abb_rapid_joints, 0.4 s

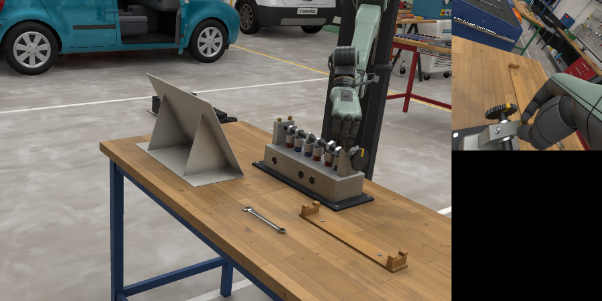R joints 6 40 81 9 -85 -13, 797 -28 1043, 0 1 -100, 99 15 0, 0, tips 19 42 148, 22 68 149, 8 54 75, -13 52 68. Torso joints 703. Base. Camera 2314 -58 1549, -92 -20 -35, -23 97 7
MoveAbsJ [6.4,39.8,81.0,9.3,-84.8,-12.9], vmax, fine, tool0;
g_MoveTo 0.0;
Set_thumb [19.1,42.1,148.1];
Set_index [22.3,67.9,149.5];
Set_middle [8.5,54.2,75.4];
Set_ring [-13.4,51.7,67.7];
Set_torso [703.3];
Set_base [0.0,0.0,0.0];

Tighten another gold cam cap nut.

MoveAbsJ [1.2,38.7,83.3,-9.1,-86.0,12.7], vmax, fine, tool0;
g_MoveTo 0.5;
Set_thumb [22.7,62.4,141.0];
Set_index [24.8,48.7,141.9];
Set_middle [8.5,53.4,75.8];
Set_ring [-13.4,52.1,67.6];
Set_base [-0.1,0.0,0.0];
